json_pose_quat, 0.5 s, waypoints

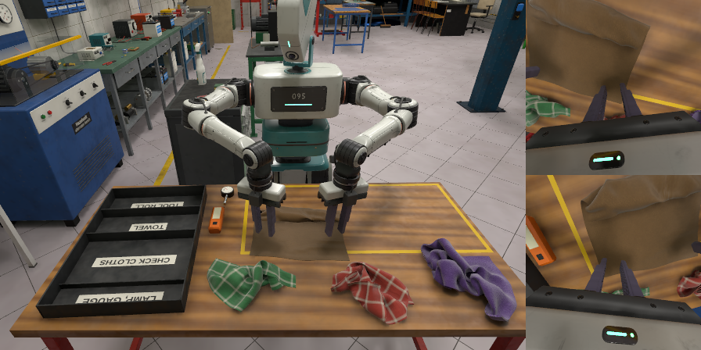R 565 -124 879, -1 5 -100, 44 90 4, 32. L 574 83 885, -1 -6 -100, -35 93 -5, 32. Base. Camera 1299 -106 1535, -85 -2 -53, -1 100 -2
{"right": {"position": [0.565, -0.124, 0.879], "rotation": [0.013, -0.224, -0.974, -0.025], "gripper": 0.032}, "left": {"position": [0.574, 0.083, 0.885], "rotation": [0.010, 0.180, -0.983, 0.028], "gripper": 0.032}, "base": [0.000, 0.000, 0.000]}

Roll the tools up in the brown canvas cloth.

{"right": {"position": [0.604, -0.119, 0.848], "rotation": [-0.001, -0.044, -0.999, 0.002]}, "left": {"position": [0.619, 0.070, 0.852], "rotation": [-0.002, -0.039, -0.999, 0.002]}}
